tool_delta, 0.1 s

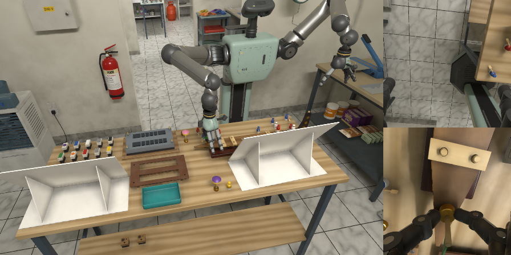R 61 765 954, -1 100 -2, 44 -2 -90, 15, tips 0 -17 144, 23 87 141, 0 15 146, -23 84 143. L 748 583 1201, 0 100 0, -98 0 -20, 126, tips 0 76 145, 23 -102 129, 0 -74 147, -23 -102 129. Base. Camera 850, -2 58 81, 100 3 0

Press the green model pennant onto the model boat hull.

R500500502500500500486t500522490i500503499m500466481r500504497 Lt500500500i500499499r500499499 B500500500
